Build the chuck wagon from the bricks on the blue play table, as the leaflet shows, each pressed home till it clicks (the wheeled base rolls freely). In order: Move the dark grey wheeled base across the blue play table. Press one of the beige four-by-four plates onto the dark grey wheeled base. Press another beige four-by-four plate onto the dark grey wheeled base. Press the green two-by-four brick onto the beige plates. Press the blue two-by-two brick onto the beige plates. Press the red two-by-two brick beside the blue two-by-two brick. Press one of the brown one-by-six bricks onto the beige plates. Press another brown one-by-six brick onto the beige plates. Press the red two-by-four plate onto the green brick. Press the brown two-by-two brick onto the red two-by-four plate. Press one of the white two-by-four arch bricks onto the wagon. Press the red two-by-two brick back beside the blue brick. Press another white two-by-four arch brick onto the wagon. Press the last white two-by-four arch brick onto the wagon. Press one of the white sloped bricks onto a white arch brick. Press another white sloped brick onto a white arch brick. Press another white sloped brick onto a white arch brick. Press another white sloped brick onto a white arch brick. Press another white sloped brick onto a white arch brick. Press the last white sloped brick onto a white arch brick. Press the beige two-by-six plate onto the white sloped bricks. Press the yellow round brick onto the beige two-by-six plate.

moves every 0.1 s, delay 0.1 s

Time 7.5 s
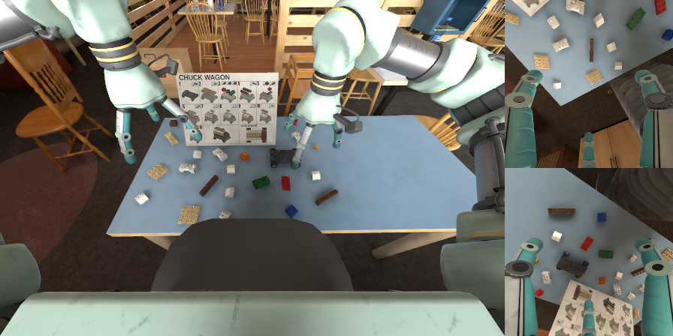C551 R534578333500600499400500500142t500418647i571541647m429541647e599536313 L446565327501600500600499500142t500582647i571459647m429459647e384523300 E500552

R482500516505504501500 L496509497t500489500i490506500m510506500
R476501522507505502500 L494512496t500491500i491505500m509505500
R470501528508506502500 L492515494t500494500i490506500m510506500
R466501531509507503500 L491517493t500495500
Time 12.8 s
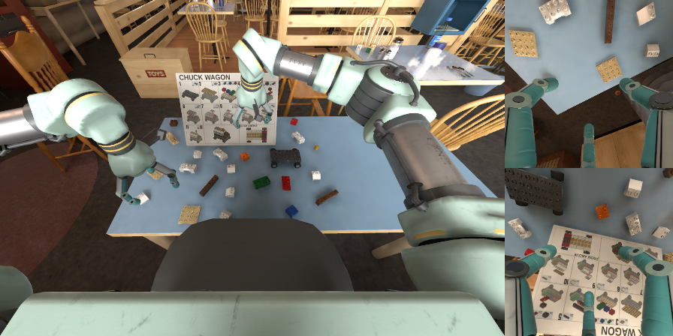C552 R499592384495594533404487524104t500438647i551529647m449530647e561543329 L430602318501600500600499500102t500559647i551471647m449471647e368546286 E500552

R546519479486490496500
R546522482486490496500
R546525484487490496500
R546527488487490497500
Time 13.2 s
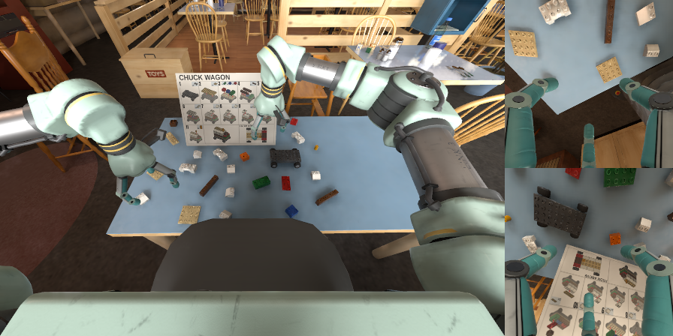C552 R513599377497598518401494514107t500439647i553531647m447531647e573545327 L430602318501600500600499500102t500559647i551471647m449471647e368547286 E500552

R546529491487490497500
R545531494488491497500
R543532496490492498500
R539531497493495498500
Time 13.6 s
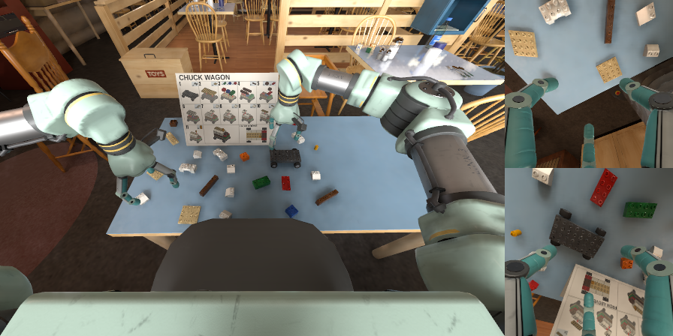C552 R527608375499600505400498504107t500439647i553531647m447531647e581549325 L430602318501600500600499500102t500559647i551471647m449471647e368547285 E500552

R536528497
R530522498
R524516498
R515509499
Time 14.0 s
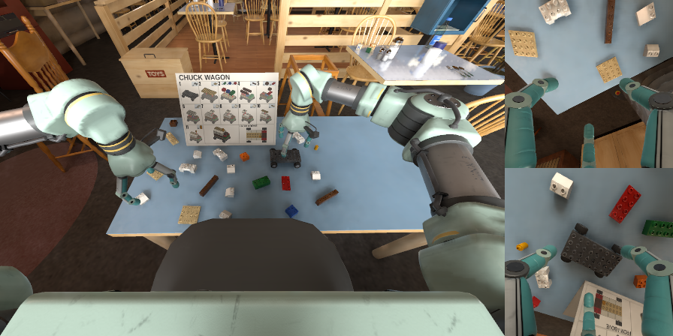C552 R538617374500600500400500501107t500439647i553531647m447531647e587553323 L430602318501600500600499500102t500559647i551471647m449471647e368547285 E500552

hold
hold
hold
hold
hold
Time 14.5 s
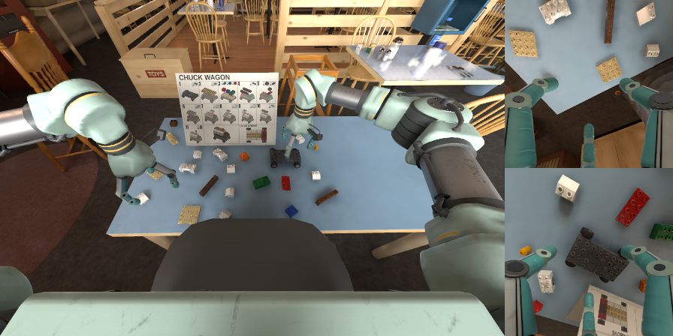C552 R540619374500600500400500501107t500439647i553531647m447531647e589555322 L430602318501600500600499500102t500559647i551471647m449471647e368547285 E500552

hold
hold
R500499499
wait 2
R500500499
R501502499
R501505499
R501506499
R501507499
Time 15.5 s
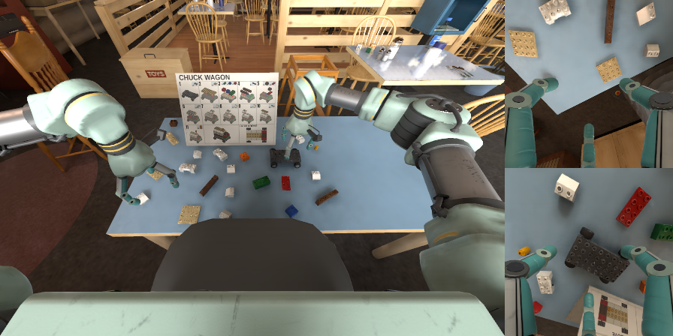C552 R540620374500600500400500501107t500439647i553531647m447531647e589555322 L430602318501600500600499500102t500559647i551471647m449471647e368547285 E500552

R501506499
R501507499
R501506499
R501507499
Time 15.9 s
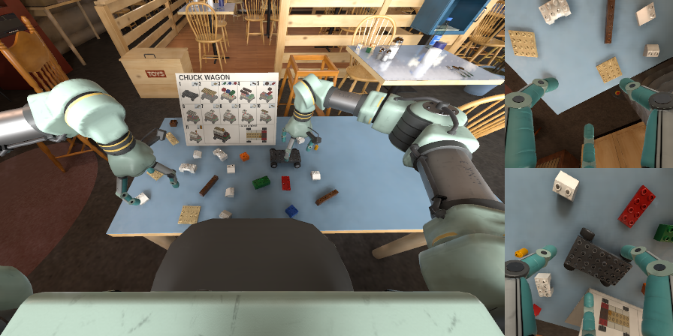C552 R540623374500600500400500501107t500439647i553531647m447531647e589557322 L430602318501600500600499500102t500559647i551471647m449471647e368547285 E500552

R501507499
R501507499
R501506499
R501506499
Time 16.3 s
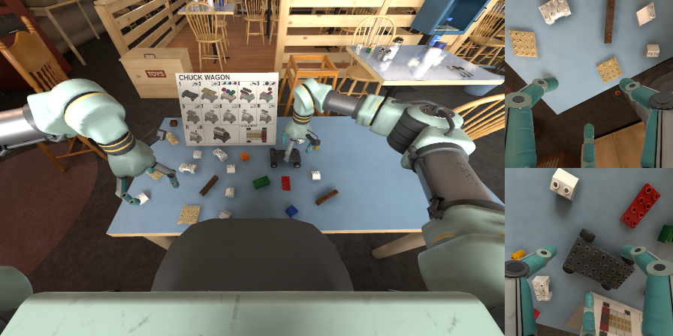C552 R541626374500600500400500501107t500439647i553531647m447531647e589558322 L430602318501600500600499500102t500559647i551471647m449471647e368547285 E500552

R501506498
R501507498
R501507498
R501507499
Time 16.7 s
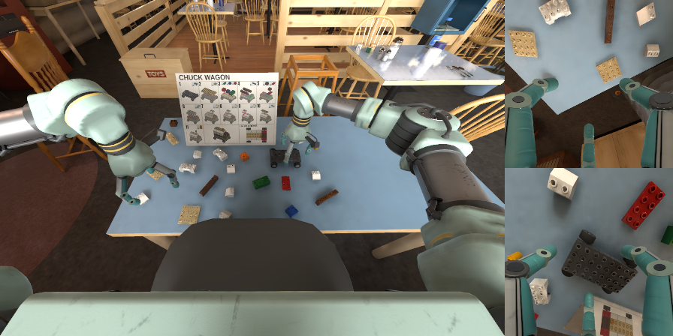C552 R541628374500600500400500501107t500439647i553531647m447531647e589560322 L430602318501600500600499500102t500559647i551471647m449471647e368547285 E500552

R501507499
R500507499
R500507499500499500500
R500507499
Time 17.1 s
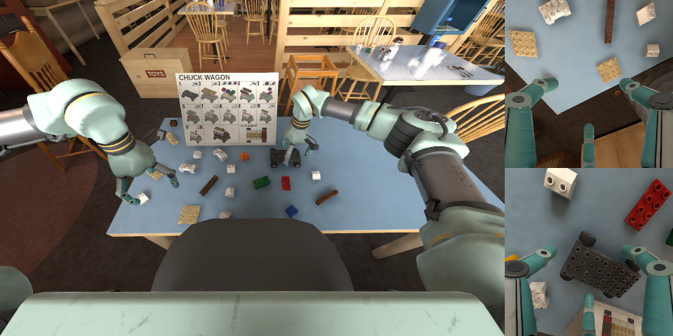C552 R541631374500600500400500501107t500439647i553531647m447531647e589561322 L430602318501600500600499500102t500559647i551471647m449471647e368547285 E500552

R501507499
R501507498
R501505498
hold
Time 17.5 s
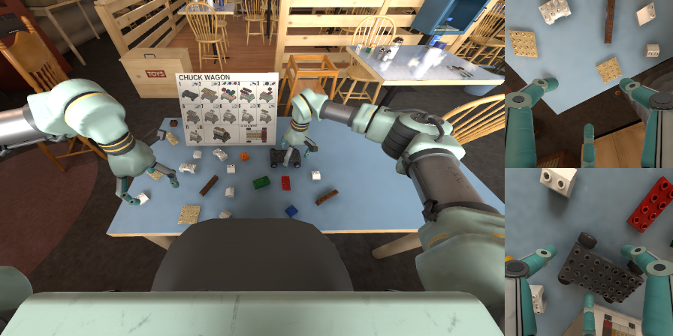C552 R541633374500600499400500500107t500439647i553531647m447531647e588563322 L430602318501600500600499500102t500559647i551471647m449471647e368547285 E500552

R501500499
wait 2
Rt500506500i497498500m503498500
hold
Ri496498500m503498500
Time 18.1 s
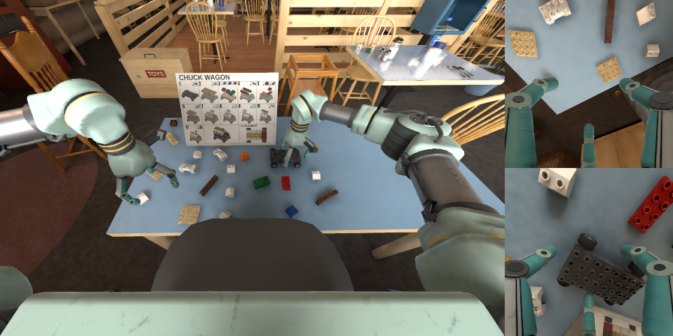C552 R541634374500600500400500500105t500440647i552530647m447530647e588564322 L430602318501600500600499500102t500559647i551471647m449471647e368547285 E500552

Ri496498500m504498500
Ri496498500
Rt500501500i496498500m504498500
Rt500502500i496498500m504498500
Rt500503500i496498500m504498500
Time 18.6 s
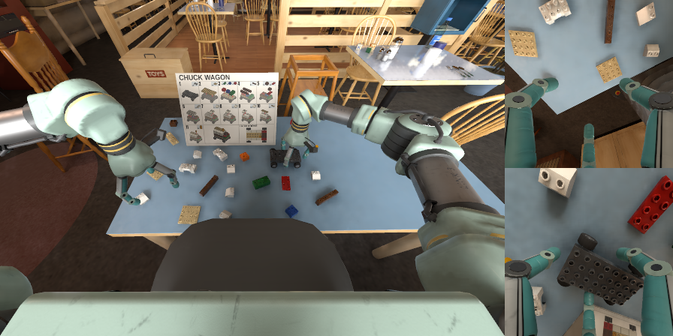C552 R541634374500600500400500500093t500445647i546527647m453527647e588564322 L430602318501600500600499500102t500559647i551471647m449471647e368547285 E500552

Ri496497500m504498500
Rt500503500i496497500m504498500
Rt500503500i496497500m504498500
Rt500504500i496498500m500500499
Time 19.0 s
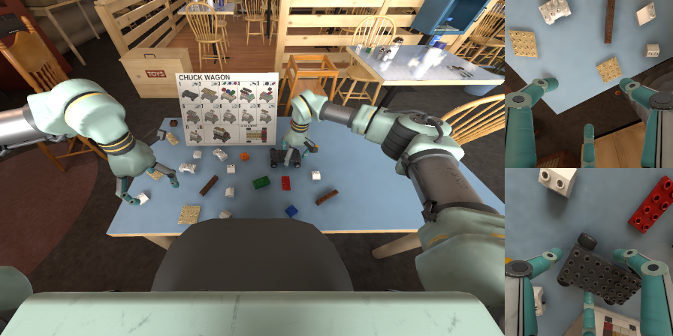C552 R541634374500600500400500500084t500448647i541524647m457525647e588564322 L430602318501600500600499500102t500559647i551471647m449471647e368547285 E500552

Rt500505500i496498500m499500500
Rt500505500i495497500
Rt500505500
Rt500505500i495497500
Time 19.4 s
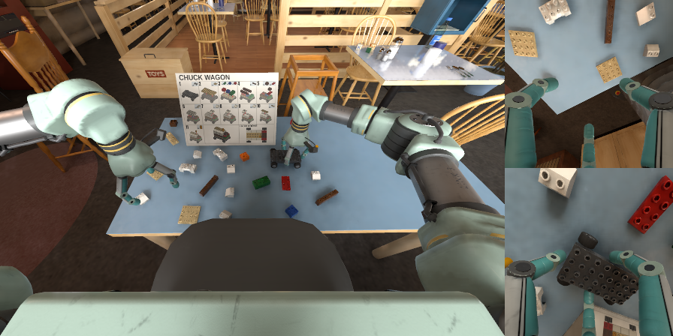C552 R541634374500600500400500500076t500454647i536521647m456525647e588564322 L430602318501600500600499500102t500559647i551471647m449471647e368547285 E500552

Rt500505500i495497500
Rt500502500i500500499
Rt500504499i495497499m506497500
Rt500508498i489494497m511494499
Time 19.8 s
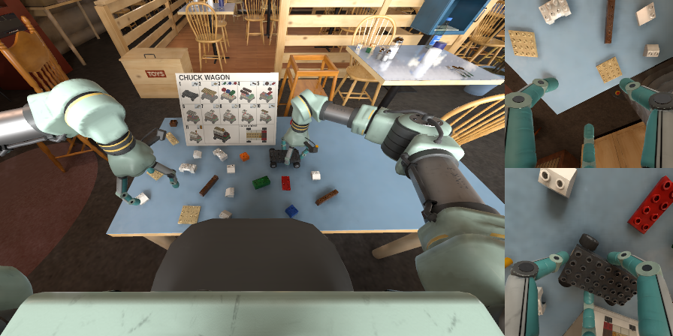C552 R541634374500600500400500500072t500458647i535520647m456525647e588564322 L430602318501600500600499500102t500559647i551471647m449471647e368547286 E500552

Rt500511497i485491496m516491497
hold
Ri486493496
Rm514493498
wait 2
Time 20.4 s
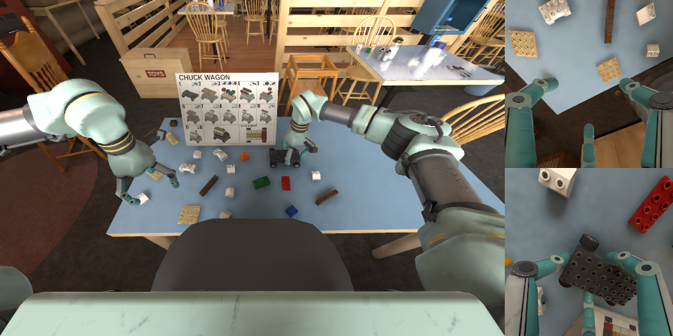C552 R541634374500600500400500500068t500460646i533518646m458523647e588564322 L430602318501600500600499500102t500559647i551471647m449471647e368547285 E500552

R500493499
R500486499
R501476500
R501469498
R497466491
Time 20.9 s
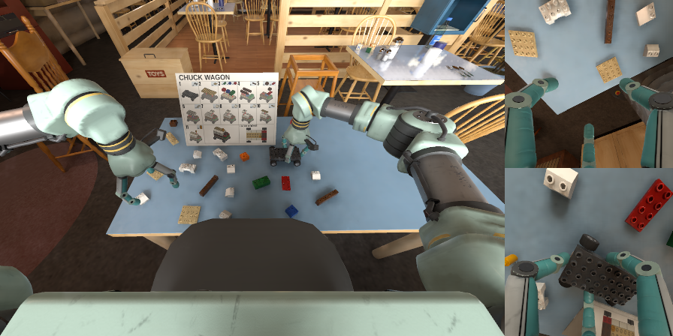C552 R541630374500600500400500500068t500460646i533518646m458523647e588562322 L430602318501600500600499500102t500559647i551471647m449471647e368547285 E500552

R492467483500500501500
R488476473
R484486466
R482494460
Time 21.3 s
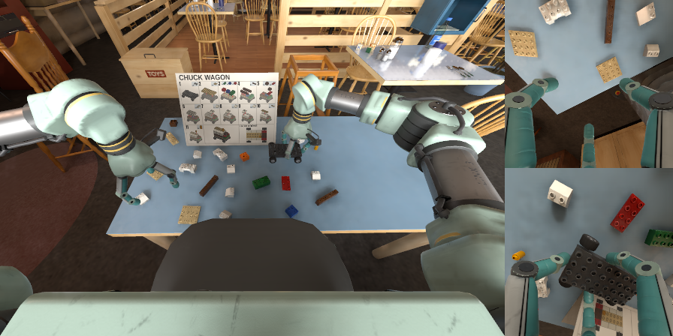C552 R538621369500600500400500501068t500460646i533518646m458523647e591556322 L430602318501600500600499500102t500559647i551471647m449471647e368547285 E500552

R480497457
R480498456
R479498455
R479498456
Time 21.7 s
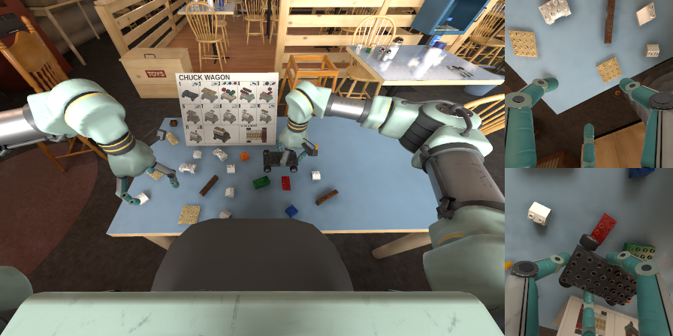C552 R532620356500600500400500501068t500460646i533518646m458523647e593556321 L430602318501600500600499500102t500559647i551471647m449471647e368547285 E500552

R478498457500499500500
R478499457
R479499458
R480499458
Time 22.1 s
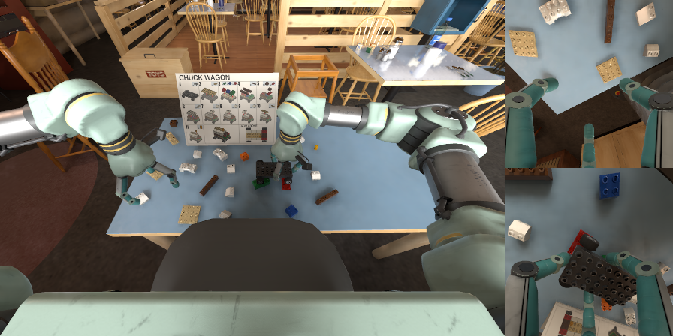C552 R525620343500600500400500500068t500460646i533518646m458523647e593558321 L430602318501600500600499500102t500559647i551471647m449471647e368547286 E500552

R480499457
R479499457
R479500458
R480505461
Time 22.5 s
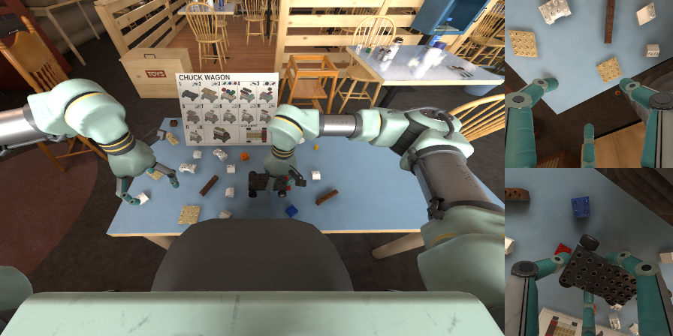C552 R518620330500600500400500500068t500460646i533518646m458523647e589560322 L430602318501600500600499500102t500559647i551471647m449471647e368547286 E500552

R483513466
R488522476
R493528485
R498528493
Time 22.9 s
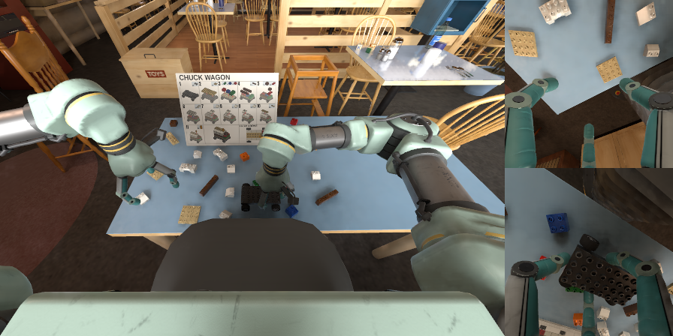C552 R513625320500600500400500500068t500460646i533518646m458523647e584564324 L430602318501600500600499500102t500559647i551471647m449471647e368547286 E500552

R500523497
R500515499500499501500
hold
hold
